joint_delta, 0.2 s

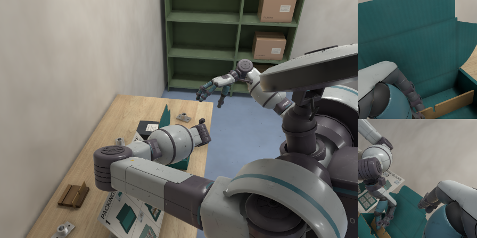R joints 30 46 16 93 111 -86 -60, 607 -445 225, 17 54 -83, 38 74 56, 119, tips 21 -14 152, 30 128 154, 6 130 154. L joints 98 8 -110 102 31 -86 141, 639 -196 55, 19 -27 -94, -88 -46 -5, 0, tips 22 -46 153, 30 -64 153, 6 -64 155. Torso joints 501. Base. Camera 8 563 1018, 49 -62 -61, -79 -62 -1

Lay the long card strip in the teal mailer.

R500500500500500500500500t500499500i500502499m500500500 L486501501492485502498500t501485495i499508497m501505497 B500500500
